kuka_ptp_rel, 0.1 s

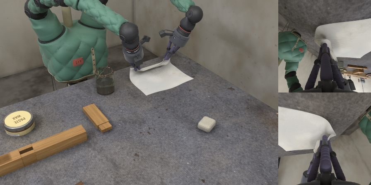R joints -16 62 5 50 5 79 57, 616 72 56, -29 33 -90, -66 -75 -6, 6. L joints 10 52 1 58 -2 85 95, 611 246 56, -28 -35 -89, 93 14 -35, 4. Torso joints 163. Camera 1626 -569 749, -69 45 -57, 54 84 0

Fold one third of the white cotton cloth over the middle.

R: PTP_REL {A1 0.47, A2 1.12, A3 -0.37, A4 -1.11, A5 0.38, A6 0.27, A7 1.39}
R: GRIP(0.0)
L: PTP_REL {A1 -0.18, A2 3.02, A3 -1.06, A4 -3.50, A5 -0.19, A6 2.13, A7 2.34}
L: GRIP(0.0)
